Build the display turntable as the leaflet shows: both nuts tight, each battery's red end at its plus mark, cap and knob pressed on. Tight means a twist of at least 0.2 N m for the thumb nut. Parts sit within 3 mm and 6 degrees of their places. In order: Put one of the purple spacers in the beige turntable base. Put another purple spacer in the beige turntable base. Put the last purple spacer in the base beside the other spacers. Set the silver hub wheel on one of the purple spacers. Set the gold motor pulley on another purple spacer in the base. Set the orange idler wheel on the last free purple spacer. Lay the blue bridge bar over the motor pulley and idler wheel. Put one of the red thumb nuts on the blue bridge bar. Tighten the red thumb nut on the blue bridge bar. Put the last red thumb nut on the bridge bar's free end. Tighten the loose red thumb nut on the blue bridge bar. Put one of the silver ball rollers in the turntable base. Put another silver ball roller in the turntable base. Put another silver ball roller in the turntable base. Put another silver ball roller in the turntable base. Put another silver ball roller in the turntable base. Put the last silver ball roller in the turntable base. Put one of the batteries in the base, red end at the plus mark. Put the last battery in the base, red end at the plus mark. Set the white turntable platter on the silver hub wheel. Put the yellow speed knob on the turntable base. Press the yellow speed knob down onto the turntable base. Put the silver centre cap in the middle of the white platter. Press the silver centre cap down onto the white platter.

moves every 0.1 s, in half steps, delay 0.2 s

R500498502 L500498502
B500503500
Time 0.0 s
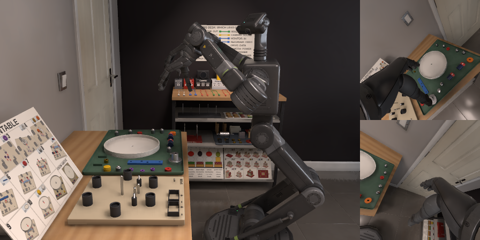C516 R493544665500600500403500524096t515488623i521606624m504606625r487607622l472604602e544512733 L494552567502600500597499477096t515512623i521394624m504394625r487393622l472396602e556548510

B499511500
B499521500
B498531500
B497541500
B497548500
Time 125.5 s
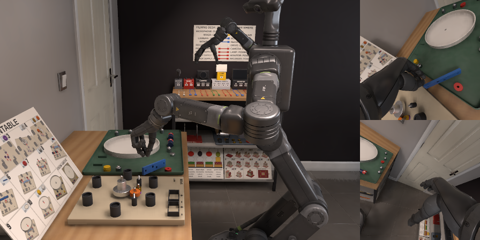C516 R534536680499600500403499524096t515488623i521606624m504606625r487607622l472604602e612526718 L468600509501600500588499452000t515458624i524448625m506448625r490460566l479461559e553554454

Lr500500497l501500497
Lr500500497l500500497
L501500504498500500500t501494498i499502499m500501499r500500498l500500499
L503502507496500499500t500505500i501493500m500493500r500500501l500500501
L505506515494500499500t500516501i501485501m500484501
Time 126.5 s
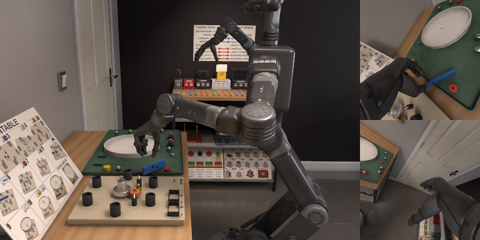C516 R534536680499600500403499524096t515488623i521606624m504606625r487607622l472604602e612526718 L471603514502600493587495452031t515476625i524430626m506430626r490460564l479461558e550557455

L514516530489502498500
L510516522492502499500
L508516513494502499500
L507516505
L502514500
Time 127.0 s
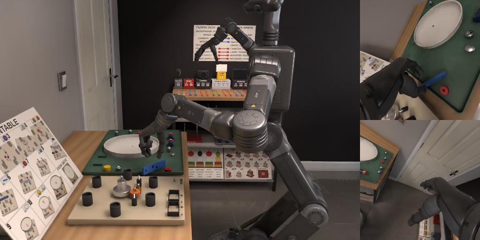C516 R534536680499600500403499524096t515488623i521606624m504606625r487607622l472604602e612526718 L474607520503599484586489451032t515477625i524430626m506430625r490460566l479461559e547563459

L500510500
L498506500
hold
hold
L500498500
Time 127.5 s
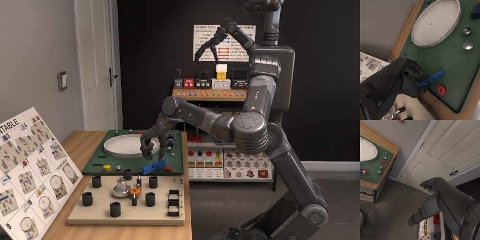C516 R534536680499600500403499524096t515488623i521606624m504606625r487607622l472604602e612526718 L474609520503599484586489451032t515477625i524430626m506430625r490460566l479461559e547564459

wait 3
L500502498
L500506498
L499512496
L499518496
L499520494
L499518494
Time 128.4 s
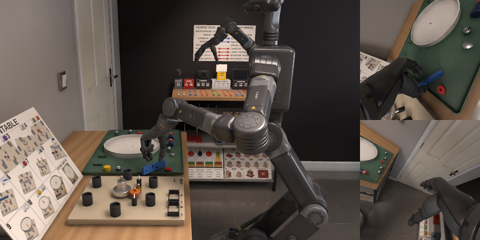C516 R534536680499600500403499524096t515488623i521606624m504606625r487607622l472604602e612526718 L474611520503599484586489451032t515477625i524430626m506430625r490460566l479461559e548564459

L499514496
L500508498
hold
hold
L498500500
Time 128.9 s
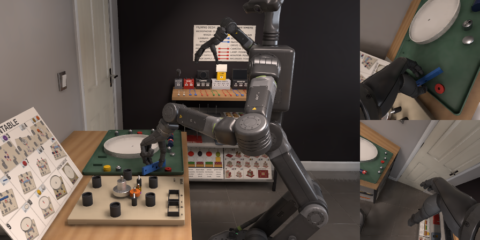C516 R534536680499600500403499524096t515488623i521606624m504606625r487607622l472604602e612526718 L475615519503599484586489451032t515477625i524430626m506430625r490460566l479461559e549565459

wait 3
Lt500497500i500503500m500503500
Lt500494500i500506500m500505500
Lm500505500
Lt500495500i500506500m500506500
Lt500496500i500506500m500505500
Lt500496500i500506500m500506500
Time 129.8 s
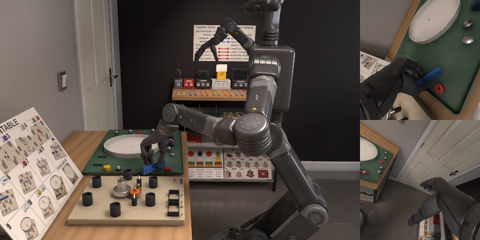C516 R534536680499600500403499524096t515488623i521606624m504606625r487607622l472604602e612526718 L474615519503599484586489451020t515471625i524436626m506436626r490460566l479461559e549565459

Lt500495500i500506500m500506500
Lt499495500i500506500m500506500
Lt499495500i500506500m500506500
Lt500495500i500506500m500506500
Lt501495498i499503498m500503498
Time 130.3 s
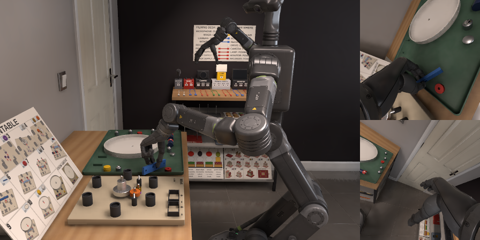C516 R534536680499600500403499524096t515488623i521606624m504606625r487607622l472604602e612526718 L474615519503599484586489451006t515465625i524445626m506444626r490460566l479461559e549565459

Lt501487495i498506497m499505496r500499498l500500498
Lt502479492i497508496m499508495r500500497l501500497
Lt502479492i498509496m499509495r500500497
Li498511496r500500497l501499497
Lm499510495r500500497
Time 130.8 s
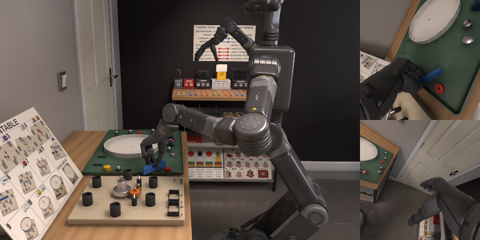C516 R534536680499600500403499524096t515488623i521606624m504606625r487607622l472604602e612526718 L474615519503599484586489451003t515463624i524446626m506445625r490460563l479461557e549565459

Lr500500497l500500498
Lm500510495r500500497l500500498
hold
Lr500499497l500499498
hold
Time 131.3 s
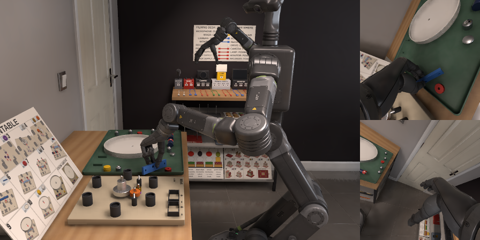C516 R534536680499600500403499524096t515488623i521606624m504606625r487607622l472604602e612526718 L474615519503599484586489451003t515464624i525446626m507445625r490460559l479460553e549565459

hold
Lt503480492r500499499l500499499
hold
hold
L498494500r500499499
L498490500
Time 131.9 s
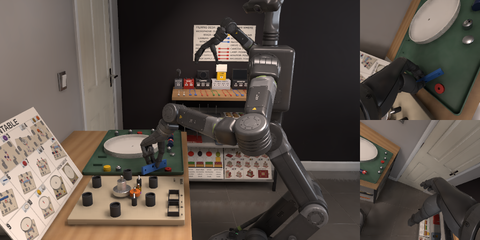C516 R534536680499600500403499524096t515488623i521606624m504606625r487607622l472604602e612526718 L474615519503599484586489451002t515463624i525446626m507445625r490458557l478459551e549565459

L498480500
L500474500
L498468500
L494468501
L483468505500494498500
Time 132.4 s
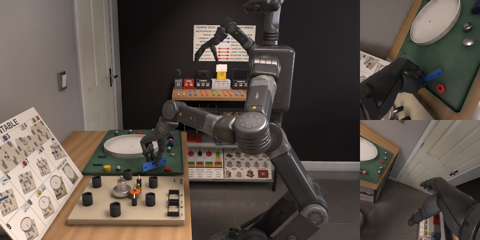C516 R534536680499600500403499524096t515488623i521606624m504606625r487607622l472604602e612526718 L474611519503599484586489451002t515463624i525446626m507445625r490458556l478459551e548562458

L468472512501488496500
L446480524503482493500
L427486532504476491500
L419490537504472491500
L420492539504470491500
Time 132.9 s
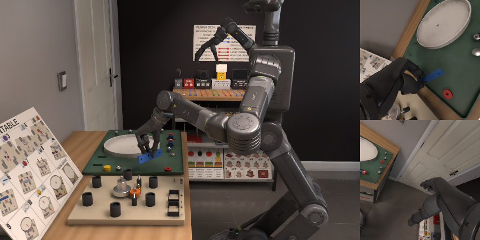C516 R535536680499600501403499524096t515488623i521606624m504606625r487607622l472604602e612526718 L466604522508599486590487459002t515463624i525446626m507445625r490458556l478459551e537569467

L422498539502472491500
L425502534502474491500
L424506530502476491500t504480492r499499500
L424508526501478492500
L424510526501478492500
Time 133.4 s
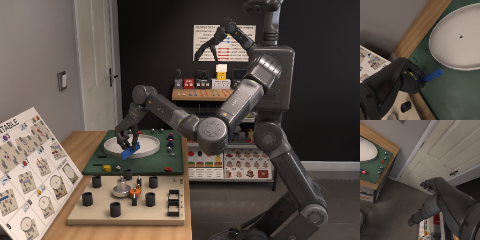C516 R534536680500600500403499524096t515488623i521606624m504606625r487607622l472604602e612526718 L447604532520598493596479482002t515463624i525446626m507445625r490458556l478459551e518574488

L424510526503478493500
L425510524503478493500
L431510521501480494500
L444514518501484496500
L460518514500490498500
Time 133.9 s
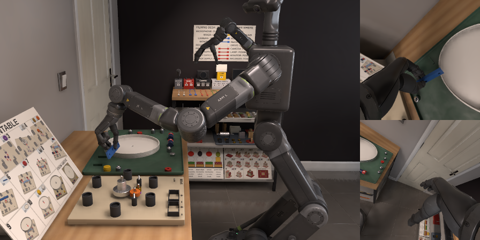C516 R534536681500600500403499524096t515488623i521606624m504606625r487607622l472604602e612526718 L427606539529596499596471501002t516463624i525446626m507445625r490457556l478459551e504569507

L476520504500494500500
L487518498
L493520495
L495516497
L498512498
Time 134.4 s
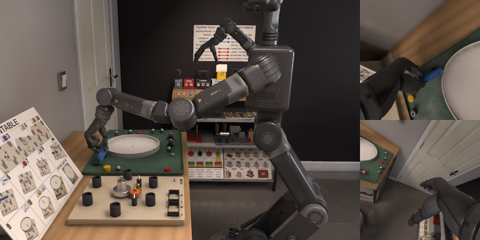C516 R534536681500600500403500524096t515488623i521606624m504606625r487607622l472604602e612526718 L419611542532595502595468507002t516463624i525446626m507445625r490457556l478459551e500565515

L498510500
hold
hold
hold
L501500496
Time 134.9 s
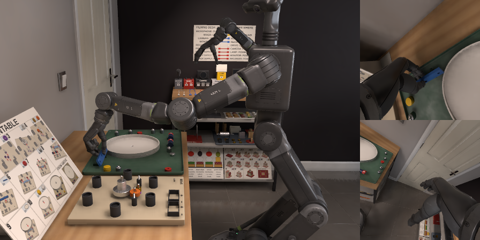C516 R534536681500600500403500524096t515488623i521606624m504606625r487607622l472604602e612526718 L418614542531595502595469507002t516463624i525446626m507445626r490457556l478459551e500566516

L502500491498500500500t504481493i496511495
L503500483496502501500
L502496479496502503500
L502496477496502503500
L500500478
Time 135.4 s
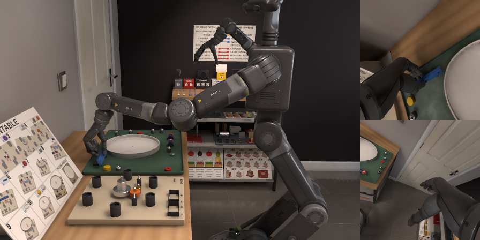C516 R534536681500600500403500524096t515488623i521606624m504606625r487607622l472604602e612526718 L418614540530595499595470507002t516463624i523446626m507446625r490457556l478459551e501566515

L501502484498500500500
L500504490498500500500
L501504496
L500506500
L502506500t502481493
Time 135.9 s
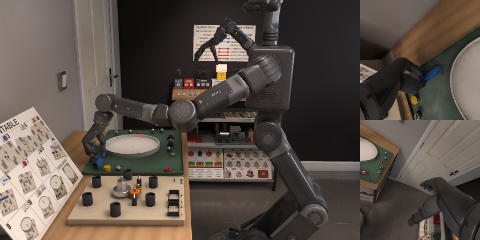C516 R534536681500600500403500524096t515488623i521606624m504606625r487607622l472604602e612526718 L418615536530595497595470507002t516463624i523446626m507446625r490457556l478459551e501566513

L502508498
hold
hold
hold
hold
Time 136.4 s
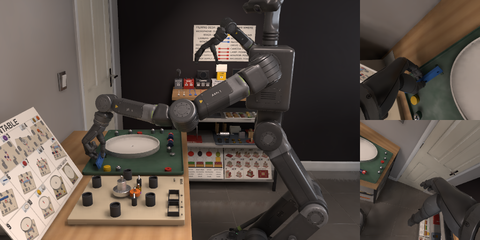C516 R534536681499600500403499524096t515488623i521606624m504606625r487607622l472604602e612526718 L418615536529596498595471507002t516464624i523446625m507446625r490457556l478459551e501566513

L502504498
hold
L501502496
L501500496
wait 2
Lt501485495i499508497m499506497
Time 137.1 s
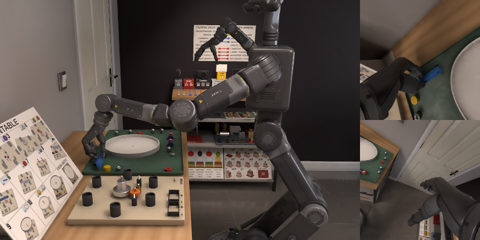C516 R534536681500600500403500524096t515488623i521606624m504606625r487607622l472604602e612526718 L418615536530595497595470507002t516464624i523446625m507446625r490457556l478459551e501566513

Lt500495499i500503499m500502499
L500500498t500501500i500499500m500499500
Lt500501500i499499500m500499500
Lt500501500i499498500m500498500
Lt500502500i500498500m500498500
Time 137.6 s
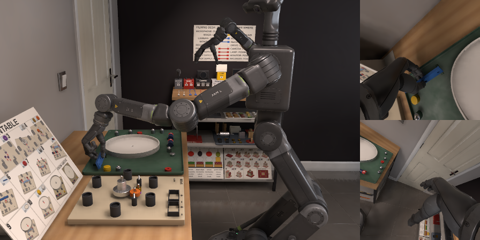C516 R534536681500600500403499524096t515488623i521606624m504606625r487607622l472604602e612526718 L418615536530595497595470507006t515466625i523445626m507445625r490457556l478459551e501566513

Lt500505500i500493500m500493500r500501501l500501501
Lt500510500i500488500m500488500r500500503l501502503
Lt500514500i501484500m500484500r500502506l500502505
Lt500513500i501486500m500486500r500501503
Lt500507500r501503504l500500502
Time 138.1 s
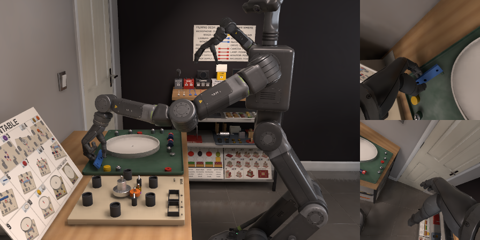C516 R534536681500600500403500524096t515488623i521606624m504606625r487607622l472604602e612526718 L418615536530595497595470507029t515476625i523432626m507432625r490458560l478461554e501566513

Lr500502503l501500502
Lr500501503
Ll500500502
Lr500499502l500500502
hold
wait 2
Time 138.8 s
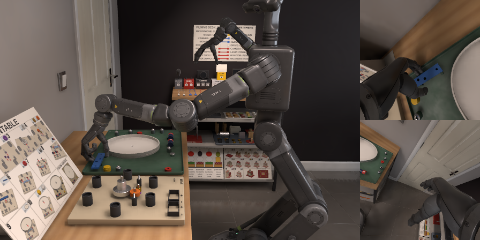C516 R534536681500600500403500524096t515488623i521606624m504606625r487607622l472604602e612526718 L418615536530595497595470507044t515483625i524423626m507423625r490460566l478461559e501566513

hold
L504498497
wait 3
L500498498
L498496498
L498494498
L498494498
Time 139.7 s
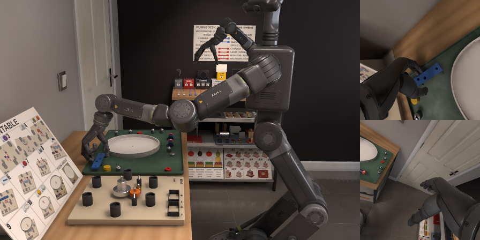C516 R534536681500600500403500524096t515488623i521606624m504606625r487607622l472604602e612526718 L418615536530595497595470507044t515483625i524423626m507423625r490460566l479461559e501566513

L496490499
L496486501
L498484500
L501484496500502502500
L502486489501504508500
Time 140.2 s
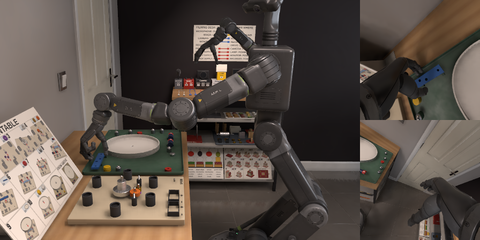C516 R534536681500600500403500524096t515488623i521606624m504606625r487607622l472604602e612526718 L417613536530595497595470507044t515483625i524423626m507423625r490460566l478461559e500565514

L507490484503506514500
L510494478504508520500
L511494473505510526500
L513496473505510528500
L514496477504510524500
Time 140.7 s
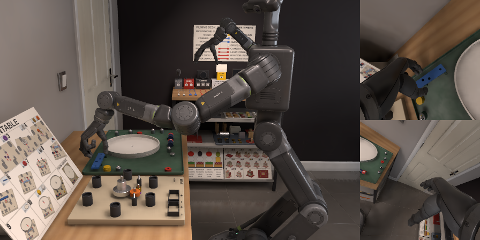C516 R534536681500600500403500524096t515488623i521606624m504606625r487607622l472604602e612526718 L418611533519598498598481501044t515483625i524423626m507423625r490460566l479461559e506570504

L509496484503508518500
L506498489504506511500
L503500495503502506500
hold
hold
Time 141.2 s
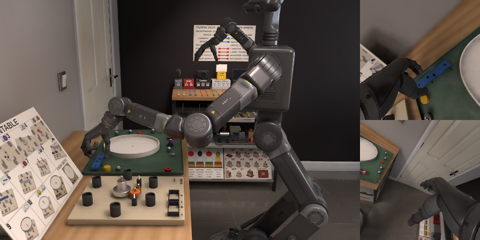C516 R534536680500600500403499524096t515488623i521606624m504606625r487607622l472604602e612526718 L419610528502600501600498494044t515483625i524423626m507423625r490460566l479461559e514575495

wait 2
L497500496500498500500t500497500i500503500m499503500
L495504495500494500500t500494499m499503499
L492510491500488500500t500498500m500502500
L492514491500484500500
L492514491500486500500
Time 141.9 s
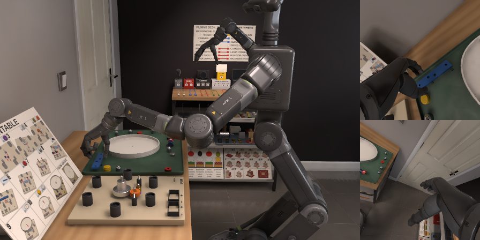C516 R534536680500600500403499524096t515488623i521606624m504606625r487607622l472604602e612526718 L418611528502600501600498497038t515479624i524426626m506426625r490460566l479461559e513575496

L495514493498490500500
L497514496
L500516498500498500500
L500516498e500502498
L500514500
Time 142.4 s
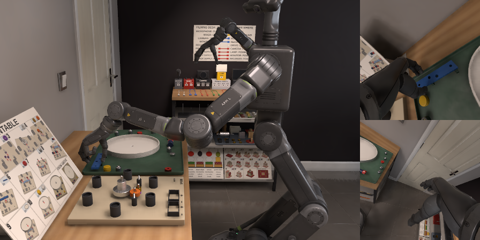C516 R534536680500600500403499524096t515488623i521606624m504606625r487607622l472604602e612526718 L417615526501600500600499506039t515480625i524426626m507426625r490460566l479461559e513576498

L500508500
L502506500
hold
hold
hold
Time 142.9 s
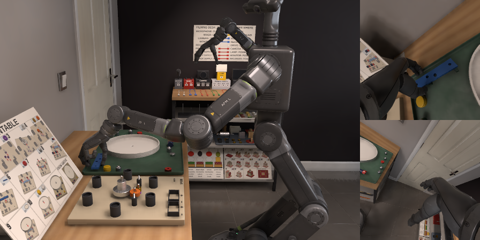C516 R534536680500600500403499524096t515488623i521606624m504606625r487607622l472604602e611527719 L417618527502600501600498507039t515480625i524426626m507426625r490460566l479461559e513577498

L502498500
L502500500
L502502500
L502502500
hold
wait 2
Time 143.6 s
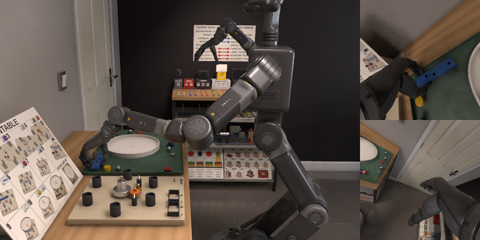C516 R534536680500600500403499524096t515488623i521606624m504606625r487607622l472604602e612527719 L417619527502600501600498507039t515480625i524426626m507426625r490460566l479461559e513577498

Lt500495500i500506500m500505500
hold
Lt500495500i500506500m500505500
Lt500495500i500506500m500505500
Lt500495500i500506500m500505500
Lt500499500i500502500m500505500
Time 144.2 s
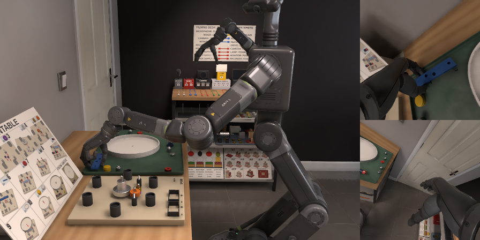C516 R534536680500600500403499524096t515488623i521606624m504606625r487607622l472604602e612527719 L417619527502600501600498507027t515475625i524434626m507432625r490460566l479461559e513577498

Lt500495499i500504499m500502499
Lt501486497i499507498m499504498r500500498l500500499
Lt502479494i499510497m499507497r500500497l501500497
Lt502477492i498511496m499509496r500500497
Lt502477493i498513496m500510496r500500497l501499497
